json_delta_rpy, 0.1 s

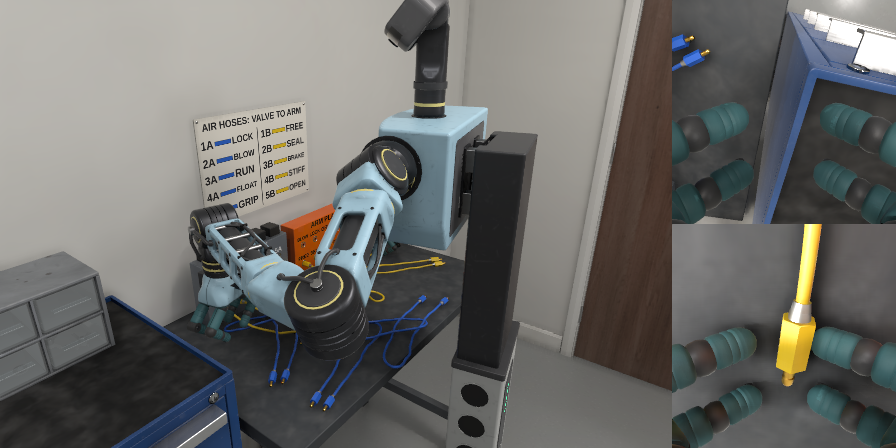R 345 -501 813, 0 0 -100, 99 -17 0, 26, tips 19 -21 109, 19 21 109, -19 21 109, -19 -21 109. L 303 370 1030, 0 0 -100, 0 100 0, 34, tips 19 25 110, 19 -25 109, -19 -25 109, -19 25 110. Base. Camera -229 940 1549, 43 -82 -37, -89 -46 -2

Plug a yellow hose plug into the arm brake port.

{"right": {"position": {"x": 2.6, "y": 7.8, "z": 0.1}, "rotation": {"roll": -0.1, "pitch": 0.0, "yaw": -1.5}}, "left": {"grip": 0.31}}
